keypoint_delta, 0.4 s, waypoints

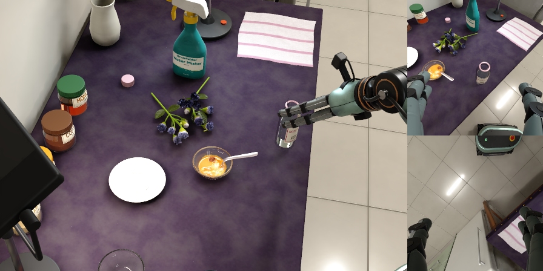R 581 764 1252, 0 100 0, -82 0 -57, 126, tips 0 -75 146, 12 74 147, -12 74 147. L 255 826 840, -39 73 56, 82 0 57, 126, tips 0 75 145, 12 -74 147, -12 -74 147. Camera 1037, 3 74 67, 100 -4 0

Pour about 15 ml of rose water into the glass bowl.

R500500500500500500500500500 L524530502484468524484468524
